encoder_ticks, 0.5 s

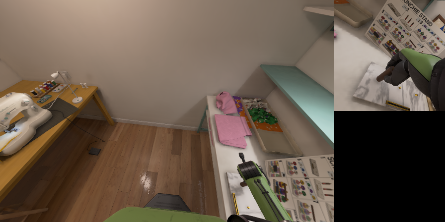R joints -20 36 111 -100 109, 284 -430 862, 0 2 -100, -15 -99 -2, 16, tips 16 32 124, 24 64 125, 6 63 125, -10 43 56. Torso joints 823. Base. Head 5 48. Camera 129 6 1576, 67 6 -74, 9 -100 0
1821,2461,3308,915,3286,16,16,32,124,24,64,125,6,63,125,-10,43,56,823,0,0,2048,2104,2594

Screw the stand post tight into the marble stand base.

1886,2427,3260,807,3398,1,17,45,120,22,55,122,6,59,123,-10,43,56,822,0,0,2048,2105,2596
